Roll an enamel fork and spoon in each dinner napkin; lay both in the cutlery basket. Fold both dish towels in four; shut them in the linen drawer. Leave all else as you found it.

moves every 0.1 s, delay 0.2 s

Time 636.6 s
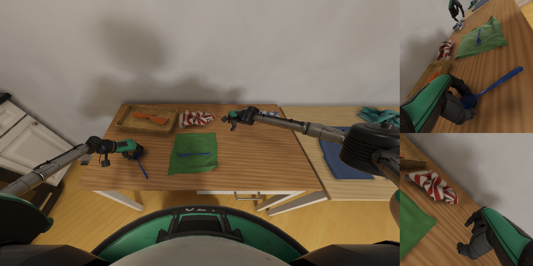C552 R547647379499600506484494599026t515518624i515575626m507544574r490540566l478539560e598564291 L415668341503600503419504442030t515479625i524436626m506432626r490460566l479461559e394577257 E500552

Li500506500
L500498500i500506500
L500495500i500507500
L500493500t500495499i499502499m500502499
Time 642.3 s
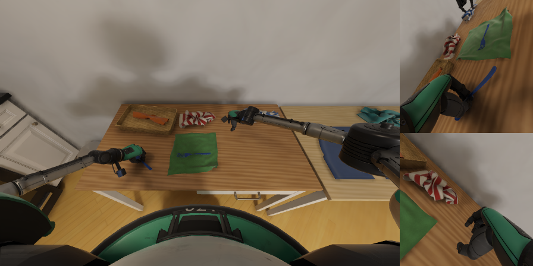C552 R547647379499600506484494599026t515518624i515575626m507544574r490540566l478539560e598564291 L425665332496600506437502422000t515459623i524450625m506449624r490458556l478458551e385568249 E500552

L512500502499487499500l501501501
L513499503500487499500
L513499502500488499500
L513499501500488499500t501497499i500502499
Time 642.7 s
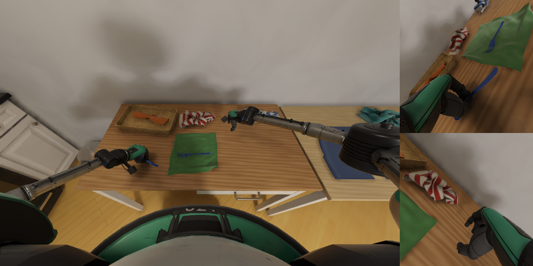C552 R547647379499600506484494599026t515518624i515575626m507544574r490540566l478539560e598564291 L430665333497600504454502411000t515459623i523450625m506449624r490458559l479459553e387573246 E500552

L514499502500489499500i500503499m500501500
L516499502500490499500t501496499
L517499502500491500500r500500499l500500499
L516500501499491500500m500502499
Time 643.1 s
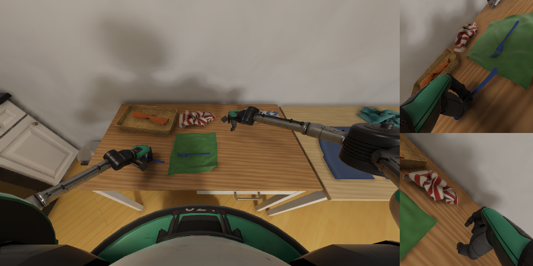C552 R547647379499600506484494599026t515518624i515575626m507544574r490540566l478539560e598564291 L436665334498600503469503405000t515459623i524450625m506449624r490458559l479460554e392580242 E500552

L517500502500492499500t500498499i499502499m500501499
L517500501500493499500
L517500501500494500500r500500501l500500501
L517500502500495500500e512510502
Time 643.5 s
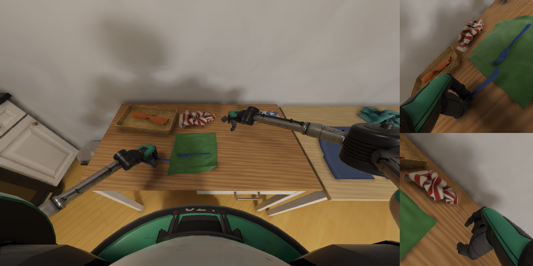C552 R547647379499600506484494599026t515518624i515575626m507544574r490540566l478539560e598564291 L442665335499600503482502402000t515459623i524450625m506449624r490458558l479460553e398587241 E500552

L517500502500496500500
L517499501500496500500
L517500500500496499500
L517500499500497499500
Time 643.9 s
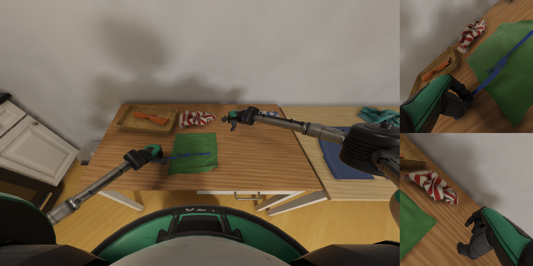C552 R547647380499600506484494599026t515518624i515575626m507544574r490540566l478539560e598564291 L449665335499600503489503401000t515459623i523450625m506449624r490458559l478460554e404592241 E500552

L516500499500497500500
L516499500
L511499501500498500500
hold
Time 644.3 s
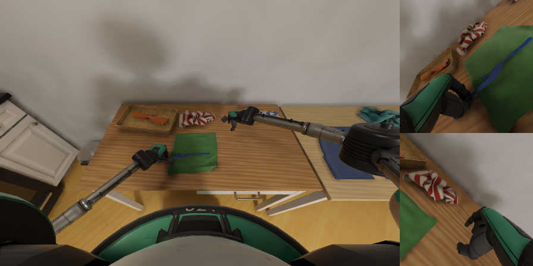C552 R547647379499600506484494599026t515518624i515575626m507544574r490540566l478539560e598564291 L456665335500600502494502400000t515459623i523450625m506449624r490458559l478459554e409596241 E500552

hold
hold
L503499500500499500500
L507497500500498500500
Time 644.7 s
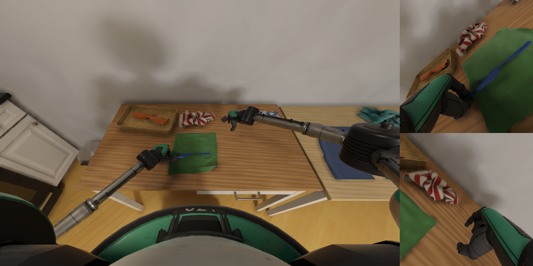C552 R547647379499600506484494599026t515518624i515575626m507544574r490540566l478539560e598564291 L459665336500600502496502400000t515459623i523450625m506449624r490458559l478459554e411597241 E500552

L509496500500498499500
L508496500500497500500
L508496500500497500500
L509496500500497500500
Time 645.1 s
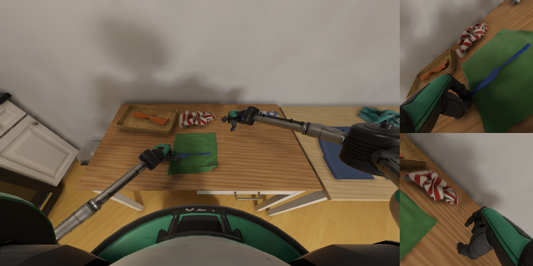C552 R547647379499600506484494599026t515518624i515575626m507544574r490540566l478539560e598564291 L461664336500600502498502400000t515459623i523450625m506449624r490458559l478459554e413598241 E500552

L509497500
L511498500
L511499500
L511499500
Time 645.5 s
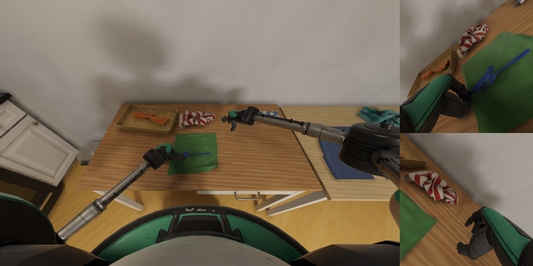C552 R547647379499600506484494599026t515518624i515575626m507544574r490540566l478539560e598564291 L465663336500600502502502400000t515459623i523450625m506449624r490458559l478459554e416600241 E500552

L511499500
L511499500
L511499500
L511499500
